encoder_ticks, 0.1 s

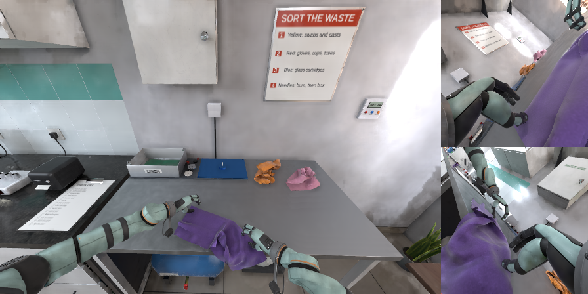R joints 9 39 -37 115 25 -26 23, 422 -91 23, 43 36 -82, 63 53 57, 25, tips 13 21 104, 18 58 106, 4 59 105. L joints 41 48 -58 83 -50 7 105, 558 130 24, 39 -41 -82, -57 60 -57, 26, tips 13 -20 104, 18 -59 105, 3 -59 105. Torso joints 334. Base. Head 1 27. Camera 107 2 600, 87 2 -50, 2 -100 0
2146,2488,1627,3357,2333,1747,2309,25,13,21,104,18,58,106,4,59,105,2512,2592,1387,2995,1481,2127,3247,26,13,-20,104,18,-59,105,3,-59,105,334,0,0,2048,2064,2357

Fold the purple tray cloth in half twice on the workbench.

2146,2487,1626,3355,2333,1749,2308,28,13,18,105,18,59,105,4,58,105,2510,2590,1389,2993,1480,2129,3245,28,12,-19,105,18,-59,105,3,-59,106,333,0,0,2048,2065,2357
